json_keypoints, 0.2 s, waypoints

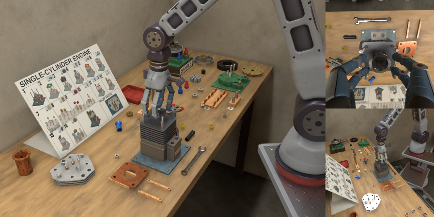R 718 -190 184, 2 2 -100, 54 84 2, 58, tips 18 -37 146, 18 37 146, -18 36 147, -18 -36 146. Base. Camera 752 756 761, -4 -85 -52, -100 5 0
{"arm": {"points": [715.6, -191.6, 303.7, 696.7, -222.2, 182.8, 738.7, -156.8, 184.7], "thumb": [18.3, -37.1, 146.3], "index": [18.4, 36.6, 146.4], "middle": [-18.4, 36.4, 146.8], "ring": [-18.4, -36.3, 146.4]}, "base": [0.0, 0.0, 0.000]}

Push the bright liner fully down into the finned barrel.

{"arm": {"points": [715.8, -191.7, 315.7, 697.0, -221.5, 194.8, 738.3, -157.4, 196.6], "thumb": [18.5, -36.1, 146.6], "index": [18.4, 36.1, 146.8], "middle": [-18.4, 36.0, 147.2], "ring": [-18.4, -36.0, 146.8]}}
